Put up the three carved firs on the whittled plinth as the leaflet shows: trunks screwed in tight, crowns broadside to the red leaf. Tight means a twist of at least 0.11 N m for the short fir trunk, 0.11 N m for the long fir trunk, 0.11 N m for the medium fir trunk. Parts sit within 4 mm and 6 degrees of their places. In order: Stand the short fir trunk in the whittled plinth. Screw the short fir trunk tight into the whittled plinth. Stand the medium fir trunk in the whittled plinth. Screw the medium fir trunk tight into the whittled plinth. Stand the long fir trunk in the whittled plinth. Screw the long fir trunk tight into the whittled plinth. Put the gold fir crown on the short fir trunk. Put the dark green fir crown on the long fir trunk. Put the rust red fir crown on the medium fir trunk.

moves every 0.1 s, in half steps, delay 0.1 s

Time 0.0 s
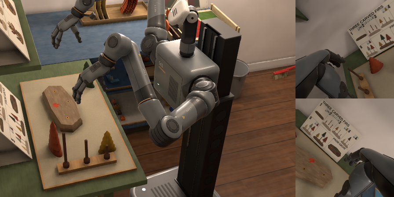C535 R423746697500600500411500454096t517487622i529606624m506607625r482607621e524693745 L462732582500600500589500546096t517513622i529394623m506393625r482393621e531737534

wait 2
Rr501490501
Rr504458495
Rr505436468
Rr504446448
Rr501474452
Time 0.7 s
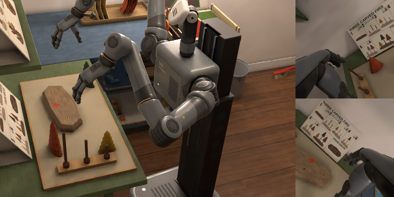C535 R423746697500600500411500454096t517487622i529606624m506607625r487553606e524693745 L462732582500600500589500546096t517513622i529394623m506393625r482393621e531737534

hold
Rr500500492
Rr500500497
R500494500 L500494500
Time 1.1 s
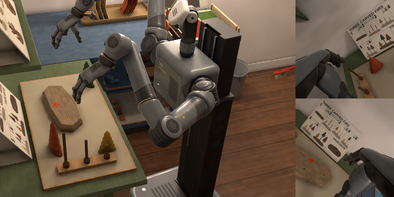C535 R423746697500600500411500454096t517487622i529606624m506607625r487540568e524693744 L462732582500600500589500546096t517513622i529394623m506393625r482393621e531737534

R500482500e500482500 L500482500e500482500
R500466500e500464500 L500466500e500464500
R502452500e500456500 L502452500e500456500
R502448500e502458500 L502448500e498452502
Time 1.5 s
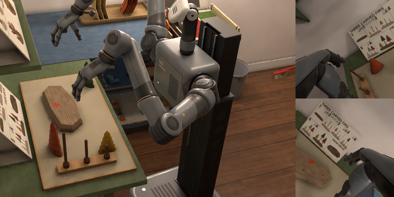C535 R423740697500600500411500454096t517487622i529606624m506607625r487540567e524687744 L462727582500600500589500546096t517513622i529394623m506393625r482393621e531730534

R500452500e500458500 L500452500e498456502
R500460500e500458500 L500460500e500460500
R500466500e500458500 L500466500e502462498
R500476500e500464502 L500476500e504470496
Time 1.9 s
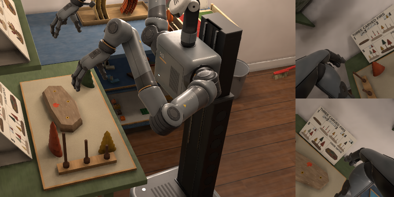C535 R423730697500600500411500454096t517487622i529606624m506607625r487540566e524677744 L462716582500600500589500546096t517513622i529394623m506393625r482393621e531721534

hold
hold
hold
hold
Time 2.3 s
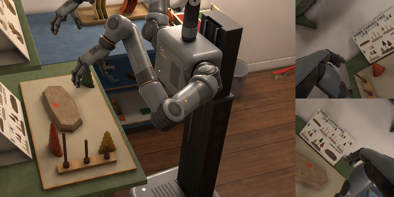C535 R423728697500600500411500454096t517487622i529606623m506607625r487540566e524675745 L462715582500600500589500546096t517513622i529394623m506393625r482393621e531719534

hold
R504502490500486500500t500504501i500497501m500496500 L516498487500498500500e520492487
R507506478500470500500t500509502i499491501m500491500 L529498473500496500500e545478474
R509512468500454500500t500511501i499489501m500488500 L539500463500494500500e565468466
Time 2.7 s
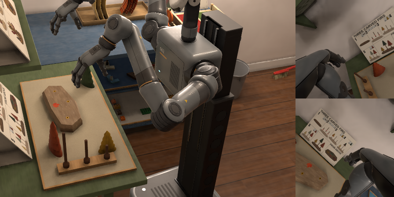C535 R423728695500600500415500447096t517489622i529604624m506605625r487540566e522678747 L464714580500600500589500547096t517513622i529394623m506393625r482393621e536717531

R511516460500442500500t500512501i499488500m500488500 L543498459500492500500e575464467
R514518452500430500500t500512500i499489500m500488500 L550498456500492500500e587462469
R514520448500422500500t500512500i499488500m500488500 L554500450500492500500e601462473
R514522446500418498500t500512500i499488500m500488500 L556500446500490500500e609462482
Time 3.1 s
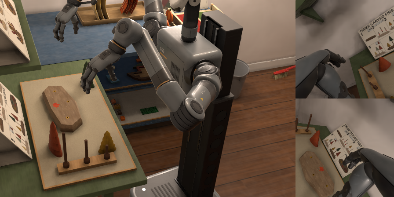C535 R426732686500600500449500414069t517504624i527589625m506590625r487540566e509687752 L474714571499600500586501552096t517513622i529394623m506393625r482393621e556709524

R516522445500418498500t500512500i499489500m500488500 L558498444500490498500e608468490
R516522445500418500500t500511500i499488500m500488500 L560498444500490498500
R518522447500418500500t500509500i500495500m500493500 L560498442500490500500
R518522445500418500500t500507500i499495500m500495500 L560500440500490500500
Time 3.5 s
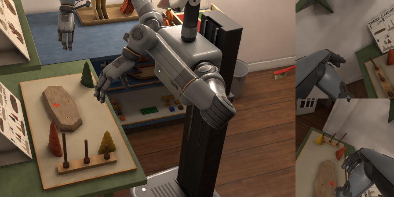C535 R429737674500600500510500401041t517517624i526575625m506575625r487540566e488701750 L487714558499600500582500558096t517513622i529394623m506393625r482393621e580704524

R518522445500418500500t500502500i500497500m500497500 L560500442500490498500
R518522447502418500500t500499500i500499500m500499500 L558498448500490498500
R520522447502418500500t500505499i500496499m500496499r500500499 L556498450500490500500
R520522447500418500500t500502500i500499500m500499500r500500501 L552498452500492500500
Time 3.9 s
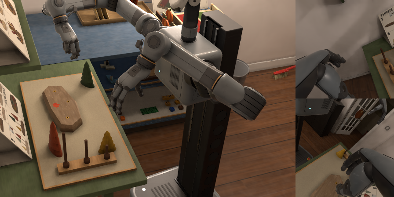C535 R433742662500600500568500426035t517521624i526572625m506572625r487540566e468715737 L500714546500600500577500564096t517513622i529394623m506393625r482393621e605695535

R520520447500418500500t500506499i500497499m500497499r500500499 L547498458500494500500
R522522445502418500500t500499500i500501500m500501500r500500501e449514416 L541498463500494500500
R522522445502420500500e461484419 L533500469500494500500
R522522445500418500500e469470419 L519500481
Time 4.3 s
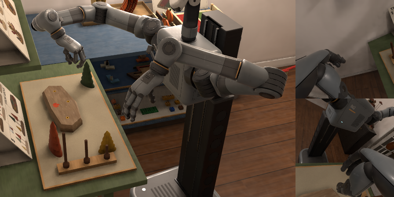C535 R438747650500600500598500481029t517524623i526570624m506570624r487540566e456718719 L510714537499600500574500568096t517513622i529394623m506393625r482393621e618689548

R522522447500418500500e479450421
R522522449500418502500e489428420 L500500498
R524522449500418502500e497428418
R526522449500418500500e503440418
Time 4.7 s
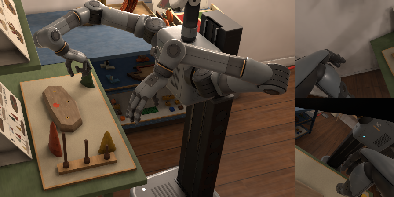C535 R443752638500600500590500543031t517523623i526571624m506571624r487540567e453705700 L511714536499600500573500568096t517513622i529394623m506393625r482393621e619689549

R526522449500418500500e509446418
R524522449498418500500e517444421
R526522449498416500500e527438423
R528522449500416500500e537436423
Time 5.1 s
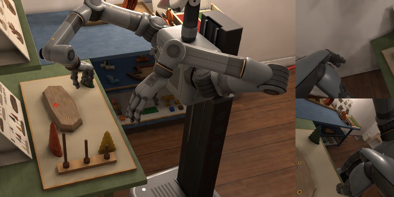C535 R448757627500600500547500588032t517523623i526571624m506571624r487540567e457692682 L511714535500600500573500568096t517513622i529394623m506393625r482393621e619688549

R526520449500418500500e542440429
R528520449498418500500e536458443
R528520451498418500500e525478459
R528522451498418500500e519488467
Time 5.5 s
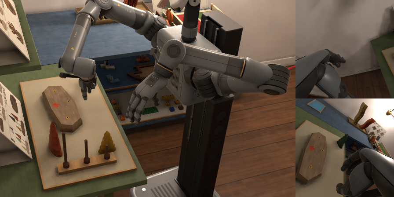C535 R454762615500600500486500599032t517523623i526571624m506571624r487540567e464683669 L512714535499600500573500568096t517513622i529394623m506393625r482393621e619688549

R528522451498416500500
R530520451498416500500
R530520451500418500500
R530522451500418500500
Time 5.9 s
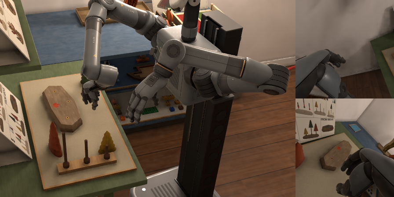C535 R460767604500600500429500571032t517523623i526571624m506571624r487540567e467682664 L511714535499600500573500568096t517513622i529394623m506393625r482393621e619689549

R532522451498418500500
R532522451498418500500
R532522451498418500500
R532522453498418500500
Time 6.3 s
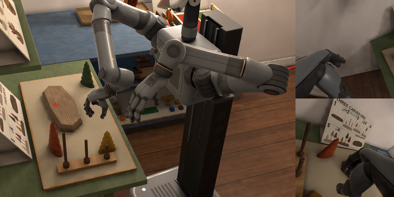C535 R467772593500600501401500515032t517523623i526571624m506571624r487540567e468682663 L511714536499600500573500568096t517513622i529394623m506393625r482393621e619689549

R530522455498418498500
R527524459498424498500
R525522465496434498500
R521520469496442498500
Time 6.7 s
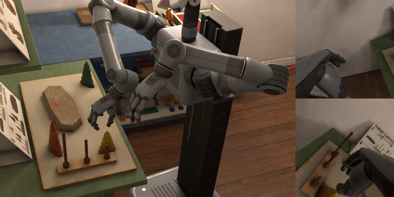C535 R474777584500600501410500456032t517523623i526571624m506571624r487540567e465684665 L511714536499600500573500568096t517513622i529394623m506393625r482393621e619689549

R519518473498448500500
R515518478498458500500
R513518482498466498500
R511520484498476498500
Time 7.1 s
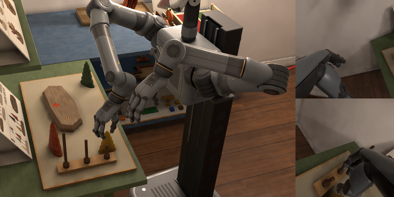C535 R478781578499600501432500426032t517523623i526571624m506571624r487540567e463688666 L511714535499600500573500568096t517513622i529394623m506393625r482393621e619689549

R508522488498484498500
R504514492500490500500
hold
R500500500
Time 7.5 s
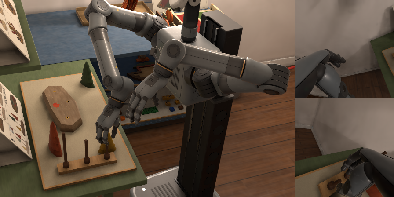C535 R479785576499600500441500419032t517523623i526571624m506571624r487540567e462690665 L511714535499600500573500568096t517513622i529394623m506393625r482393621e619688549

hold
R500502502t500502500i500498500m500498500
R492508504498500498500t500504500i500496500m500496500
R486516504
R488526502t500504500i500496500m500496500
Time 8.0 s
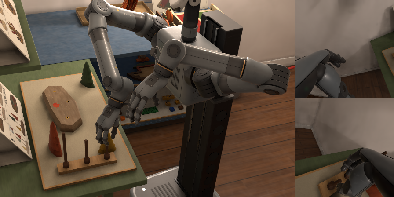C535 R478786576500600500441500419027t517525623i525568624m506568624r487540567e461691666 L511714535499600500573500568096t517513622i529394623m506393625r482393621e619689549

R496536500t500503500i500496500m500496500
R502538500t500503500i500496500m500496500
R502536500t500503500i500496500m500496500
R500532500t500503500i500496500m500496500
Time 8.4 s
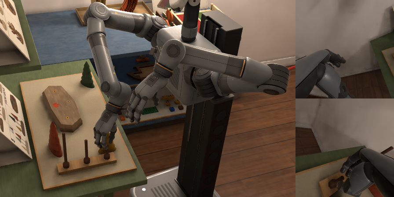C535 R477794576500600500441500419019t517529623i525564624m506564624r487540567e461696663 L511714535499600500573500568096t517513622i529394623m506393625r482393621e619688549

R500526502t500503500i500496500m500496500
R500516502t500504500i500496500m500496500
R500510500i500496500m500496500
Rt500504500i500496500m500496500
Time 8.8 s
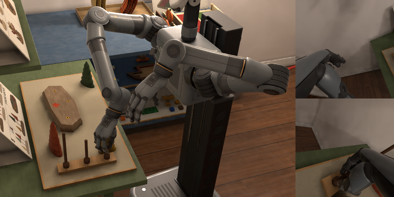C535 R477799576500600500441500419010t517532623i525559624m506559624r487540567e460699662 L511714536499600500573500568096t517513622i529394623m506393625r482393621e619688549

Rt500504500i500496500m500496500
Ri500495500m500496500
Rt500502499i500499499m500499499
Rt501509497i500496498m500497498r500500498
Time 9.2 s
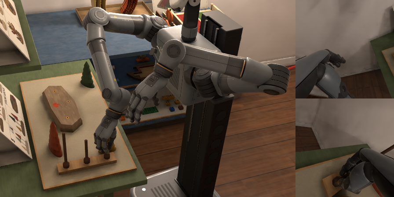C535 R477799576500600500441500419005t517534624i524556625m506556625r487540567e460699662 L511714535499600500573500568096t517513622i529394623m506393625r482393621e619688549

Rt501516494i500494497m500494496r500500497
R500496500t502517494i499492497m500493497
R500490500m500492496r500500497
R500482500t501515495i499492497r500500497
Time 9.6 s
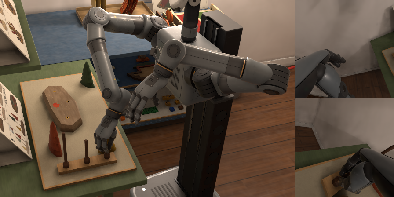C535 R477799576500600500441500419002t517537623i524555624m506556624r487540564e460698662 L511714535499600500573500568096t517513622i529394623m506393625r482393621e619689549

R500476500
R500470500500502500500r500500497
R500462502500506500500e508472508
R498452502502506500500
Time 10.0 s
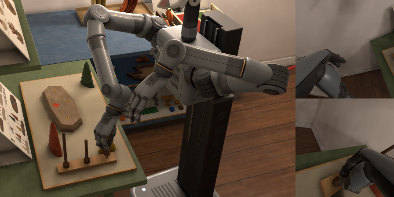C535 R477793576500600499440500420002t517537623i524555624m506556624r487540561e461694664 L511714536499600500573500568096t517513622i529394623m506393625r482393621e619689549

R498444504502508500500r500501497
R496434508500508500500
R490428514500510500500
R479426527500512500500
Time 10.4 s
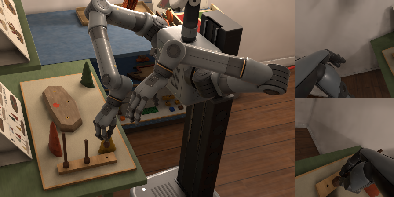C535 R476779577500600500435500424001t517537623i524555624m506556624r487541558e463686670 L511714535499600501573500568096t517513622i529394623m506393625r482393621e619688549

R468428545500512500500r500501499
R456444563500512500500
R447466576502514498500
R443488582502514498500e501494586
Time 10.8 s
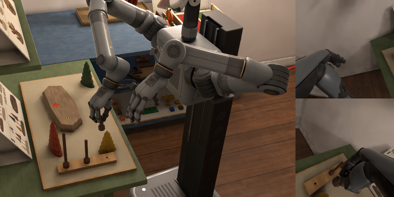C535 R468766588500600499428500430001t517538623i524555624m506556624r487542557e462681687 L511714535499600501573500568096t517513622i529394623m506393625r482393621e619689549

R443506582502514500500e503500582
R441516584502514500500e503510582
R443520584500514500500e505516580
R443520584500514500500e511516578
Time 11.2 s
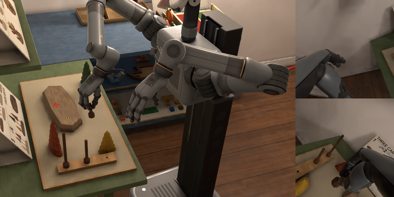C535 R456767607501600499421500439000t517541622i524552623m506554623r487542557e463683706 L511714535499600501573500568096t517513622i529394623m506393625r482393621e619688549

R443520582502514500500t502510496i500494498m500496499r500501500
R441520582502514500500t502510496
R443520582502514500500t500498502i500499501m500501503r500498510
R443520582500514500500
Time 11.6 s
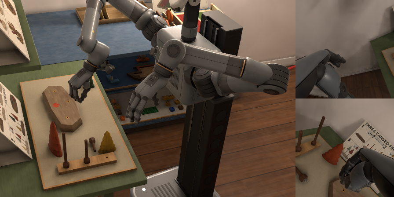C535 R443772626501600500415501447000t517543621i524553623m506550622r486543557e467688723 L511714536499600501573500568096t517513622i529394623m506393625r482393621e619688549

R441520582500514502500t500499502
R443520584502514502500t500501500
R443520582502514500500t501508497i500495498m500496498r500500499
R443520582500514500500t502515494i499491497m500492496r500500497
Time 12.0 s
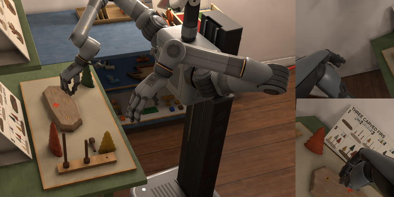C535 R430776644500600500410500457000t517540623i524553625m506552625r487540566e474694736 L511714536499600501573500568096t517513622i529394623m506393625r482393621e619688549

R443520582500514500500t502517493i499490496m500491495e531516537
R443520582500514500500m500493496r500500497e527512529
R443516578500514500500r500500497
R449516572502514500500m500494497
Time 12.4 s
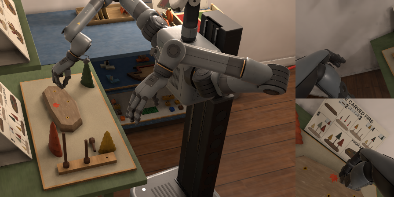C535 R418780662501600499406501466000t516543622i524551624m506549623r487540563e480698744 L511714536499600500573500568096t517513622i529394623m506393625r482393621e619689549

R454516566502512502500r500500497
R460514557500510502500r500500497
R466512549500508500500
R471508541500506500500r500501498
